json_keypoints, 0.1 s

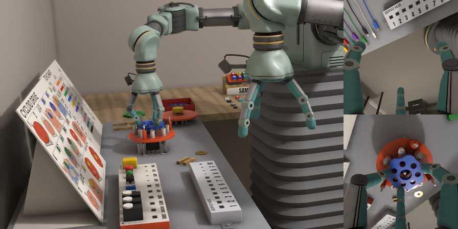R 539 -56 95, 0 0 -100, -100 0 0, 61, tips 0 -30 146, 47 27 147, -27 15 147. L 378 509 209, 0 0 -100, 0 -100 0, 142, tips 0 82 147, 71 -41 147, -71 -41 147. Base. Camera 780 1525 494, -19 -95 -23, -98 21 -6
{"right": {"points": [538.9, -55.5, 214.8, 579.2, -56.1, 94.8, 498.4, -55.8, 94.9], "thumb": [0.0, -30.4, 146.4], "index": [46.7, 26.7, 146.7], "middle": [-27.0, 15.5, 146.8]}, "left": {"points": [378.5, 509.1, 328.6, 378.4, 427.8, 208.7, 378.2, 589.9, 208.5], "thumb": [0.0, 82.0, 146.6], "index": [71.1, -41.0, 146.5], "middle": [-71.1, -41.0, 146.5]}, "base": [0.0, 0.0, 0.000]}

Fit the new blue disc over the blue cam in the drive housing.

{"right": {"points": [539.2, -55.9, 211.4, 572.3, -56.5, 91.4, 506.2, -56.3, 91.4], "thumb": [0.0, -23.3, 144.6], "index": [36.5, 20.9, 146.4], "middle": [-17.0, 9.6, 143.7]}, "left": {"points": [378.6, 508.8, 328.8, 378.4, 427.7, 208.8, 378.2, 589.8, 208.7]}, "base": [0.2, 0.1, 0.000]}
